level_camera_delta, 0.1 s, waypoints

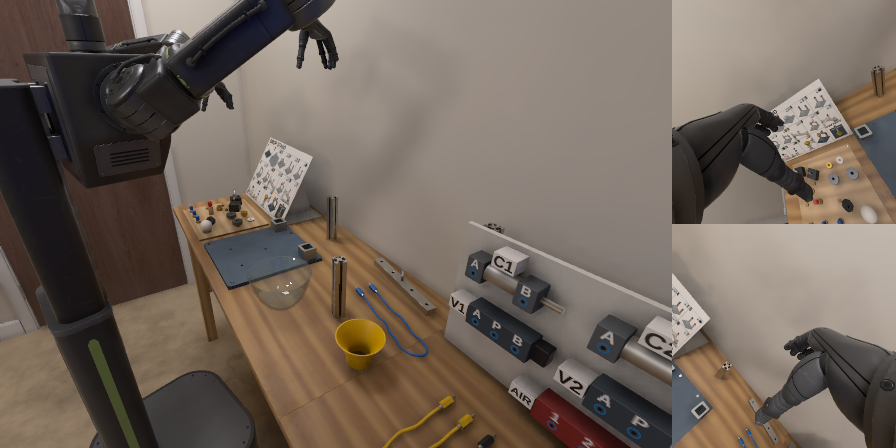R -58 8 967, 0 100 0, 69 0 72, 81, tips 13 -10 103, 18 89 104, 3 89 105, -11 90 102, -24 88 86. L -392 145 1174, 0 100 0, -69 0 -72, 81, tips 13 10 103, 18 -89 104, 3 -90 105, -11 -90 102, -24 -88 86. Base. Camera 590, 1 44 90, 100 -2 0

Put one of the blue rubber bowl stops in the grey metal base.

R499500500500500500500 L463573518500501500500 B501500500
